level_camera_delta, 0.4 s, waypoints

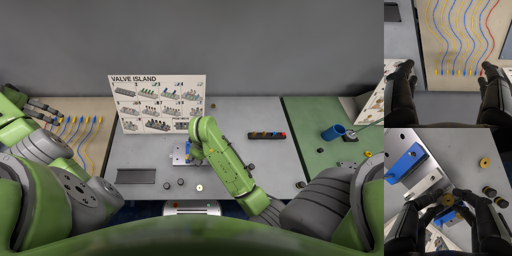R 34 670 216, 0 100 0, -57 0 -82, 17, tips 19 -16 147, 18 16 146, -18 17 147, -18 -16 147. L -573 507 306, 0 100 0, -100 0 0, 126, tips 18 74 147, 18 -74 147, -18 -74 147, -18 74 147. Base. Head 0 62. Camera 759, 0 88 47, 100 0 0

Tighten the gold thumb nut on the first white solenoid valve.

R500500500500398500500t500501500i500500500m500500500r500500500 L501499499 B500500500 E498496
